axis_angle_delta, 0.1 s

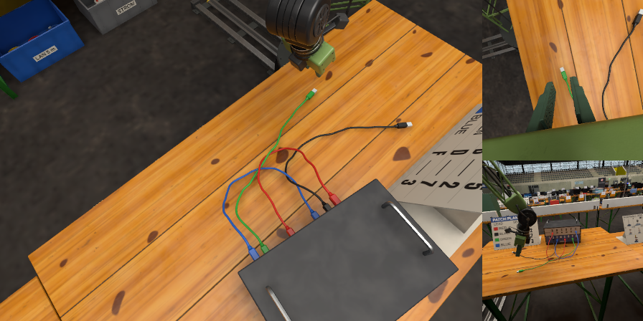R 797 65 132, -38 19 -91, 44 90 0, 27. Base. Camera 1344 113 726, -38 -19 -91, -38 93 -4

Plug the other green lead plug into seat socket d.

position: 0.0 0.0 0.0
base: -0.9 -1.8 1.4
